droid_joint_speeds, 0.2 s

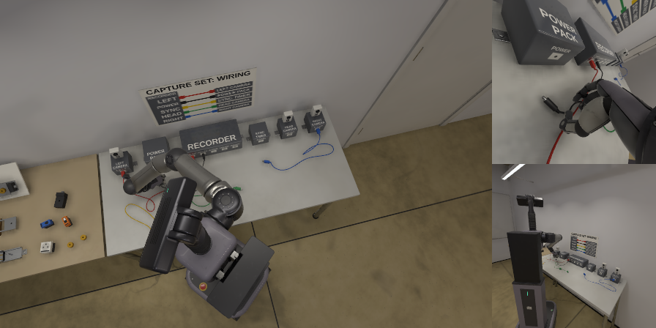R joints 83 12 52 69 86 86 -16, 485 -119 40, 0 0 -100, -23 -97 0, 12, tips 14 22 91, 15 57 92, 6 36 62, -8 34 56. Torso joints 825. Base. Camera -131 36 1514, 21 -31 -93, -81 -59 1

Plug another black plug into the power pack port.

[-0.01, -0.02, -0.02, 0.01, -0.04, -0.03, 0.01, 0.85, 0.000, 0.000, 0.000, 0.000, 0.000, 0.000, 0.000, 0.000, 0.000, 0.000, 0.000, 0.000, 0.000, 0.000, 0.000, 0.00]
